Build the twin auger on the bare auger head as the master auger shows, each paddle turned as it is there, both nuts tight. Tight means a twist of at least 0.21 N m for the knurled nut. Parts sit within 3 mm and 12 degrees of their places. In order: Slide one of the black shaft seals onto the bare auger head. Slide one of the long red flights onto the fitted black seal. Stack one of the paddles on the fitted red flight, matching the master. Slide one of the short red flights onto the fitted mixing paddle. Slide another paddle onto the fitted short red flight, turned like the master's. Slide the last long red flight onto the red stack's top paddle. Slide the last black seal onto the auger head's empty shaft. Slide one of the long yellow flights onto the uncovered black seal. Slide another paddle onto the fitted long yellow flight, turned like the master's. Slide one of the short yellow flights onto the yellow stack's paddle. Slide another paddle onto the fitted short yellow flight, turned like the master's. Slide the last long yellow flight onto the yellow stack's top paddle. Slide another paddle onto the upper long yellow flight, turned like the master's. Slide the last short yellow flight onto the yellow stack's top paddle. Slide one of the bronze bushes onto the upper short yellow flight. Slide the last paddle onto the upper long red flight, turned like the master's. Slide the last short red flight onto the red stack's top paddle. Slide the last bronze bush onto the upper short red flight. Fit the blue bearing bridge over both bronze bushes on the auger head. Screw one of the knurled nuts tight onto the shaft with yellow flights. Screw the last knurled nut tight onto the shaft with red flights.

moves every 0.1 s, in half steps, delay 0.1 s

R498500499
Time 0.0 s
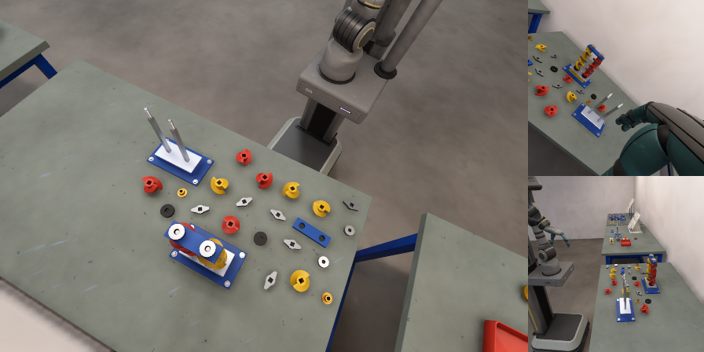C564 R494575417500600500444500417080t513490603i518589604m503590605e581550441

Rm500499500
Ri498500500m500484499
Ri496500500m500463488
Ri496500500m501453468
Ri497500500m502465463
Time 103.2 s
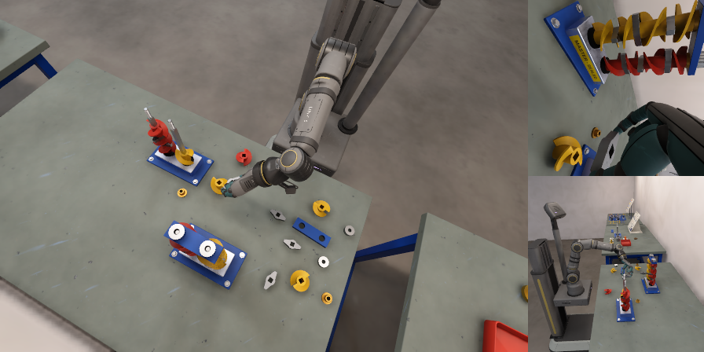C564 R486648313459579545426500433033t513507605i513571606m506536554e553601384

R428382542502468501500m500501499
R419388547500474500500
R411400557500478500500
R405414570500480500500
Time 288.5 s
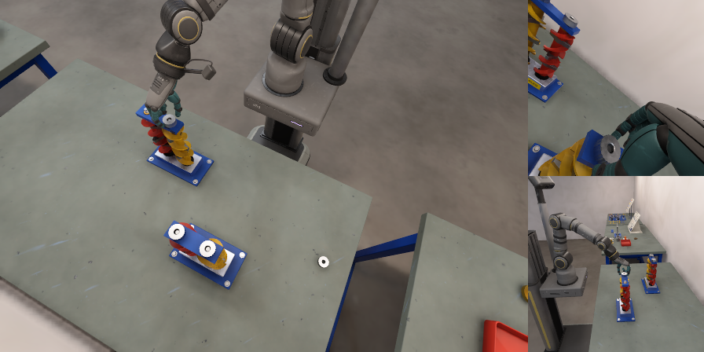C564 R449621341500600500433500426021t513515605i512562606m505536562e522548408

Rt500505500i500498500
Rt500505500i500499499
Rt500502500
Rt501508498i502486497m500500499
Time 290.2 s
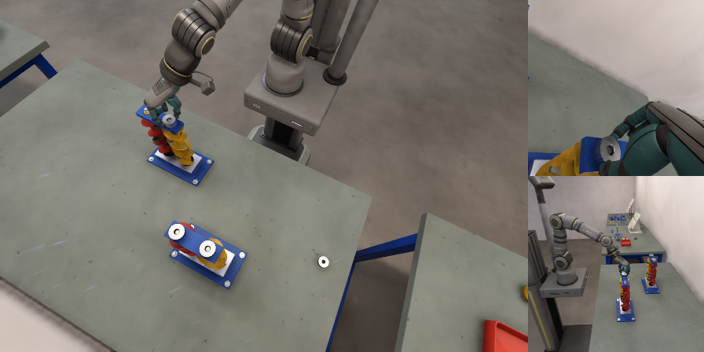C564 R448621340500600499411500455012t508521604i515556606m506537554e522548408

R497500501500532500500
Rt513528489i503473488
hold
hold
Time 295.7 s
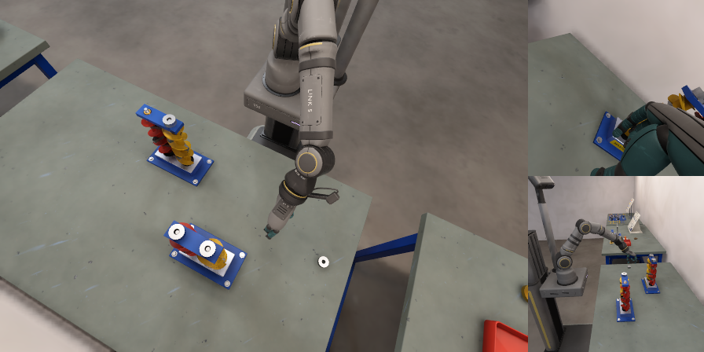C564 R523650278500600501440500420029t513510604i512568605m506536562e529566367

R621566446498480499500
R616568450498480499500
R605568455498482499500
R576564466498488499500
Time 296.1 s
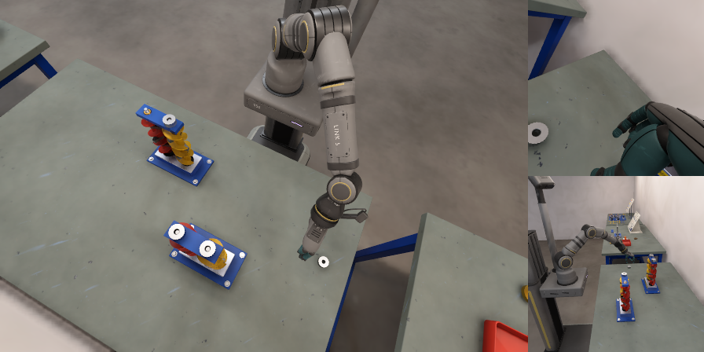C564 R542661270500600501449500414029t513510604i512568605m506536562e535575360

R544554478498492499500
R516534491
hold
R500502500
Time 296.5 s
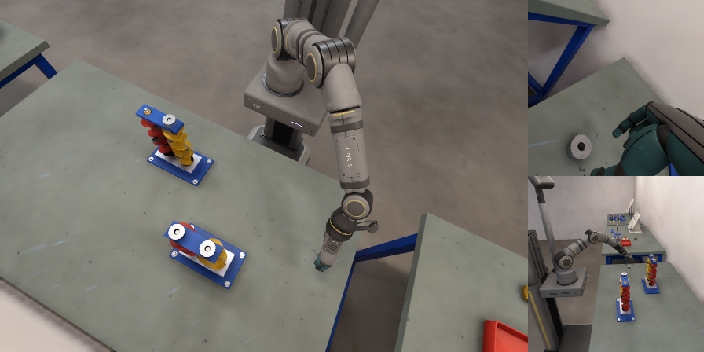C564 R553671265500600500455500411029t513510604i512568605m506536562e540585355

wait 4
R497498501
R496498501
hold
R497498501
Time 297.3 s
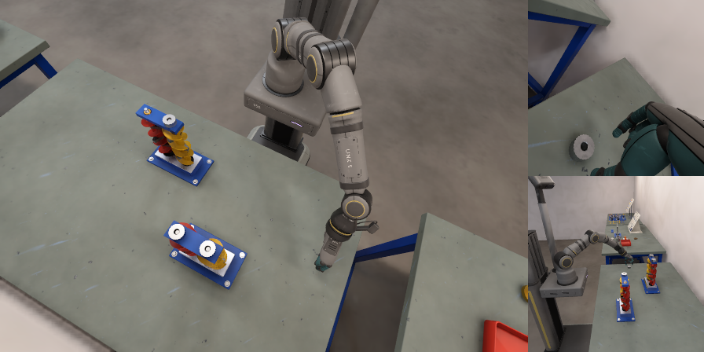C564 R553671265500600500455500411029t513510604i512568605m506536562e541585355

hold
hold
R510510495
R520522490
R526534488
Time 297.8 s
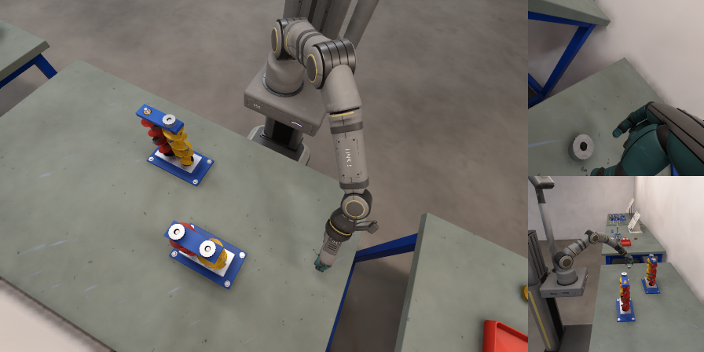C564 R553672265500600500455500411029t513510604i512568605m506536562e541586354

R519538490
R511536493
R503532497
R500520500
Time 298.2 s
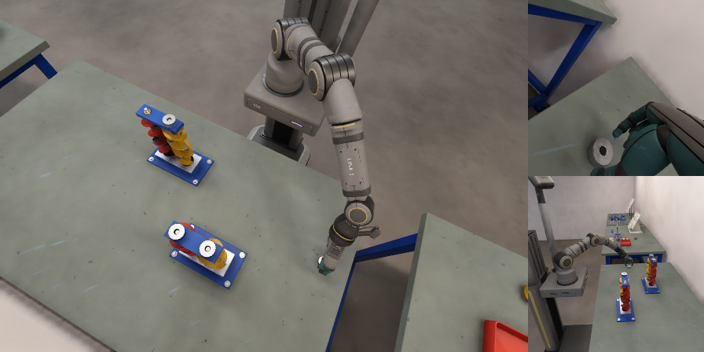C564 R557678263500600500455500411029t513510604i512568605m506536562e543593352

hold
hold
hold
Rt500503500i500497500
Rt500506500i500495500
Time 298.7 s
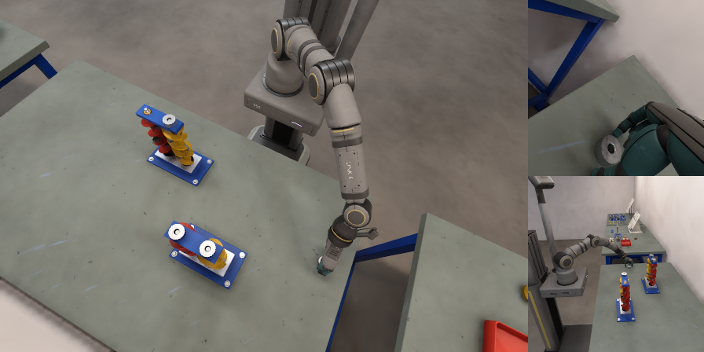C564 R557681263500600500455500411029t513510604i513568605m506536562e544595352

Ri500495500
Rt500505500i500494500
Rt500504500i500494500
Rt500503500i500494500
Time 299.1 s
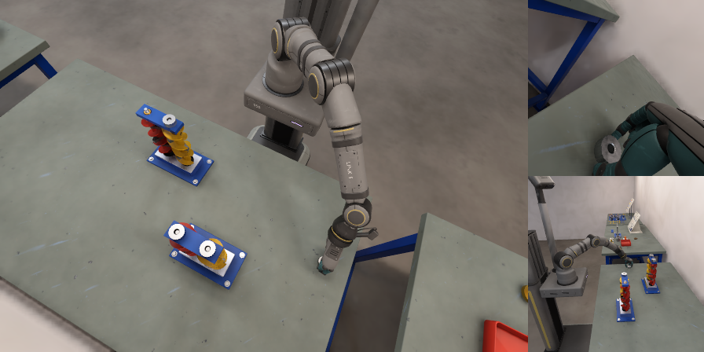C564 R557681263500600500455500411020t513516604i513562606m506536562e544594352

Rt500503500i500494500
Rt500504500i500494500
Rt500499500i500498499
Rt500504499i501494498m500500499
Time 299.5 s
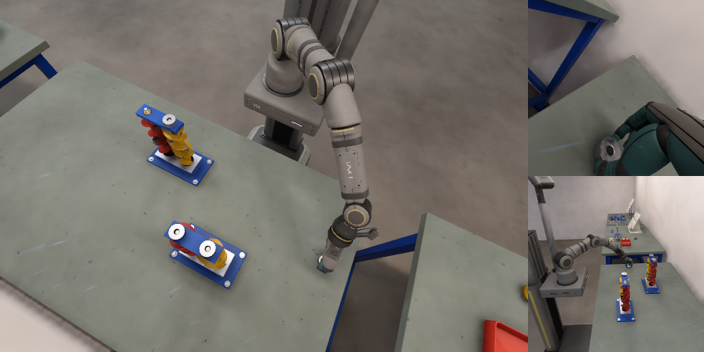C564 R557681263500600500455500411016t513518604i512557606m506536562e544594352

Rt501509498i502490497m500500498
Rt501513497i502488497m500500497
R497494501
R497472501m500500497
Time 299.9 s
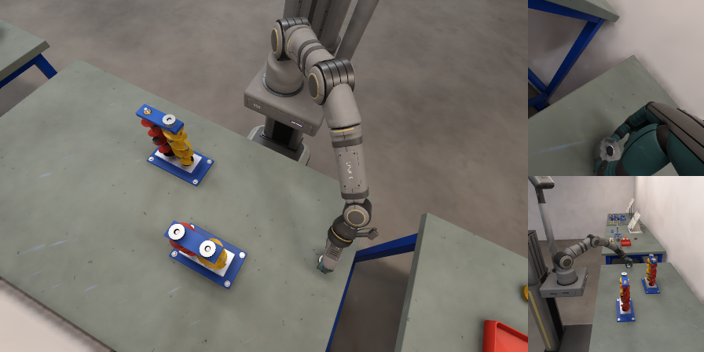C564 R557681263500600500455500411014t513519604i513555605m506536560e544595352

R494446506500498500500
R480416520500492500500m500500497
R463396538500486500500
R447384553500480500500e443380558
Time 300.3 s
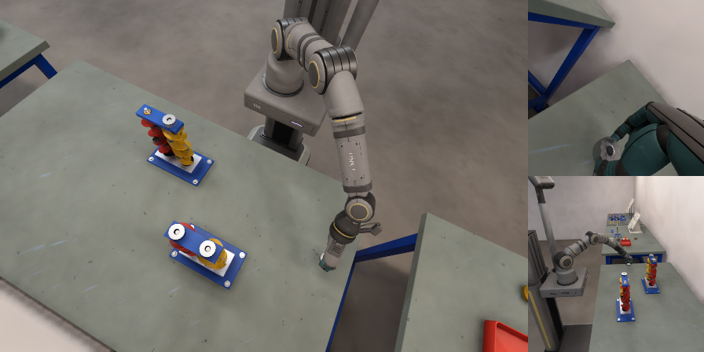C564 R555671265500600500457500410014t513519604i513556605m506536557e542588354

R436382564502476501500m500500497
R429384572502474501500
R424388575502476501500
R420390575503480499500
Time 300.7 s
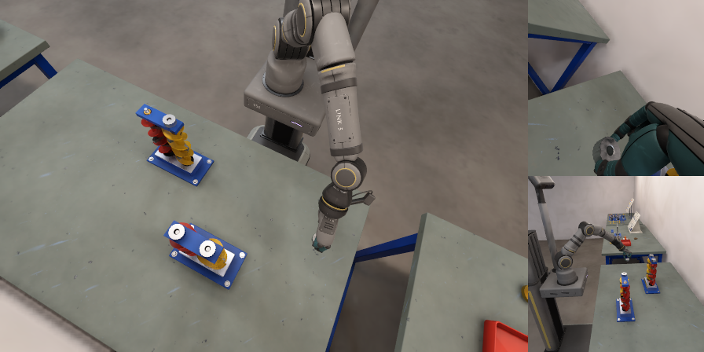C564 R544651276500600499470499404014t513519604i513556605m506536554e532567365

R415394576503484499500m500501499
R410396578502488501500
R405402581502494501500
R400408583502500501500
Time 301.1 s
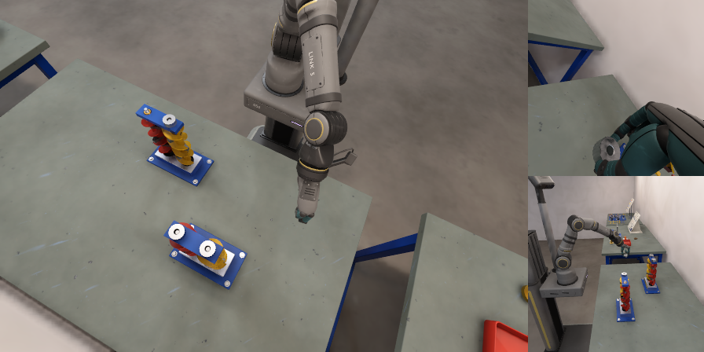C564 R530632289500600499479499402014t513519604i513556605m506537553e523554384

R394414581503506499500
R390424582503510499500
R384432581502510501500
R379446582
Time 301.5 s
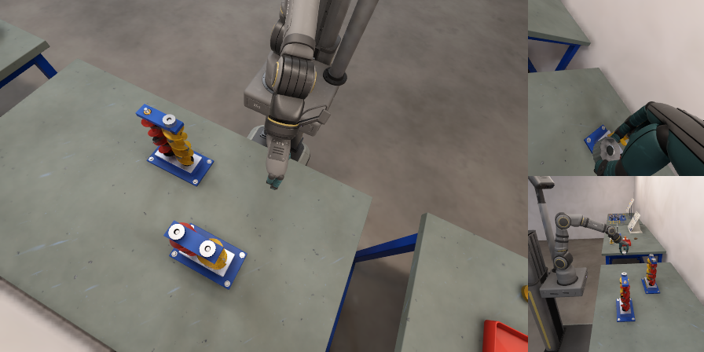C564 R511618303500600500476500403014t513519604i513556605m506537553e525548402

R373458582500500500500
R367472580501492498500
R363480578501486498500
R365490575502482501500
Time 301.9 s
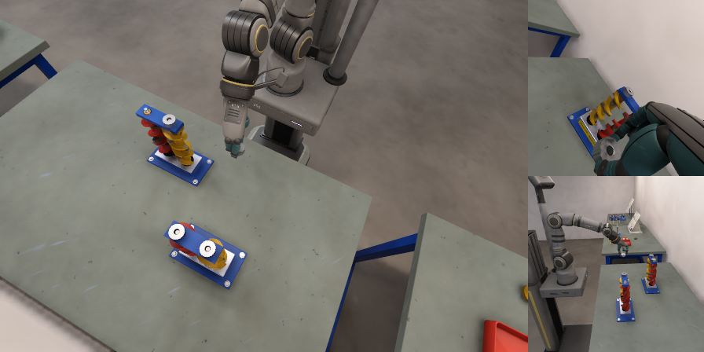C564 R489611318500600500477500403014t513519604i513556605m506537553e529547411

R365496573502478501500
R366502571502476501500
R365504573500474500500
R366506571499472502500
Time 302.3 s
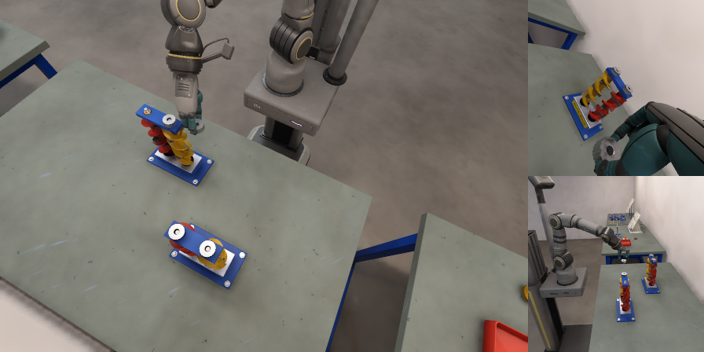C564 R466610331501600500490500401014t513519604i513556605m506537553e523547409

R368506572499472502500
R371508568502472501500
R381512564502474501500
R411524547500482500500
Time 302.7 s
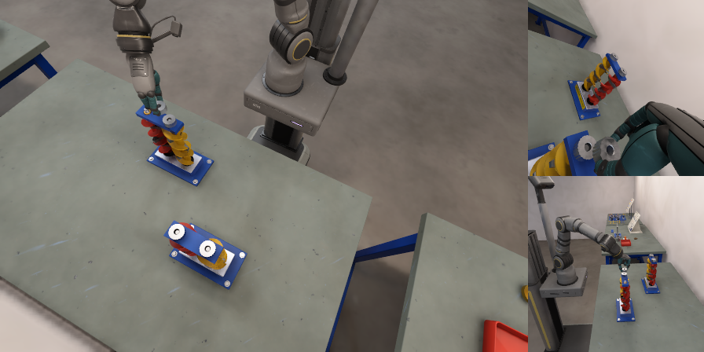C564 R443611343501600500507500400014t513519604i513556605m506537553e509550402

R444532531499488502500
R476526513
R490514505
hold
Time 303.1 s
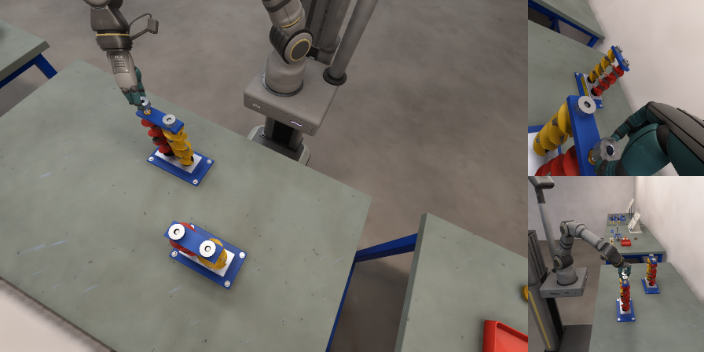C564 R433616349500600500515500401014t513519604i513556605m506537553e499555399

hold
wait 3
R503500499
R503500497
hold
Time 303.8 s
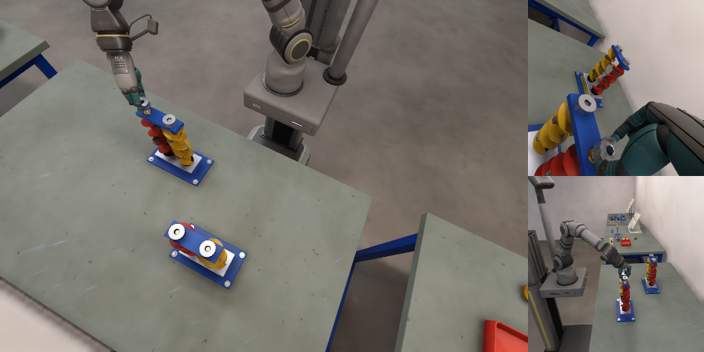C564 R433616349500600500514500401014t513519604i513556605m506537553e498555399

hold
hold
R498502499
R498506499t502512498
R498510499
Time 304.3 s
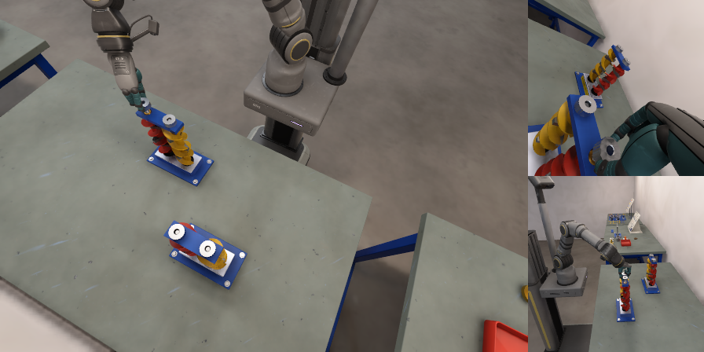C564 R433617348500600500514500401014t513519604i513556605m506537553e498555399

R498512499
R500514500
R500512500500504500500
R500508500500524500500
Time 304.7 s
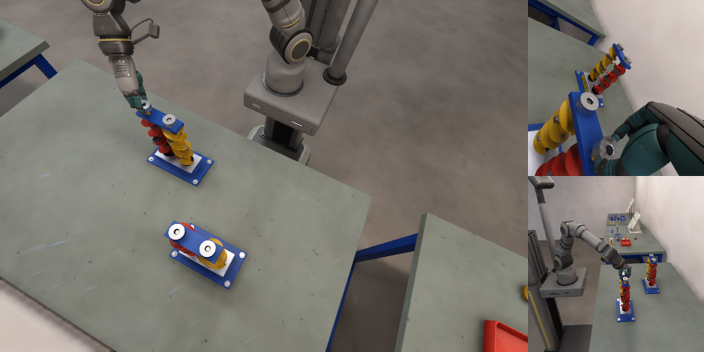C564 R433619348500600500514500401014t514519604i513556605m506537553e498556399

R498504499500550500500
R500500500500576500500
R500500500500594500500
R499500502500604500500
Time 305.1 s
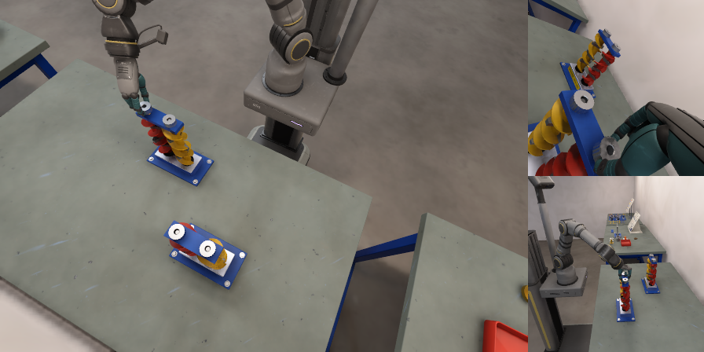C564 R432620348500600500483500402014t513519604i513556605m506537553e506552401

R499500502500602500500
R497500501500570500500
R498500499500536500500
R498500499500510500500
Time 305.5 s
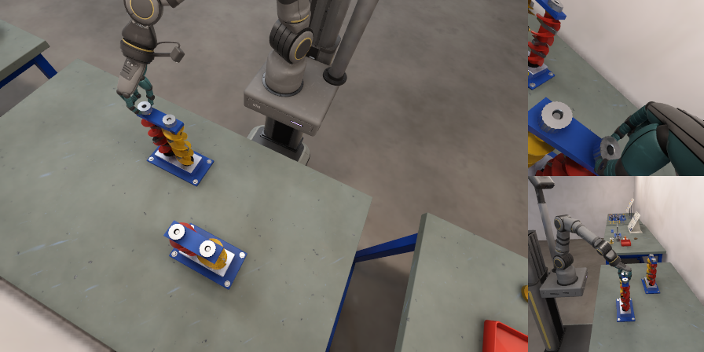C564 R432620348500600500437500423014t513520604i513556605m506537553e513549403

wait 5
R498502499
hold
hold
Rt501508498i501490497
Rt500503499i500497499
Rt500499500i500501500
R499500502t500499500i500502500
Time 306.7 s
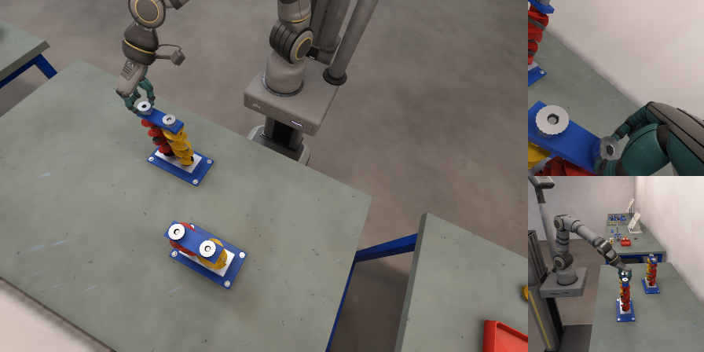C564 R432620348500600500433500425016t513518604i513557605m506537553e514549403

R502502505t500499500i500502500
R507502509t500498500i500502500
R511500510t500495500i500507500m500500501
R510500512t500490500i501512500m500499505
R509500512t500486500i501517499m500499506
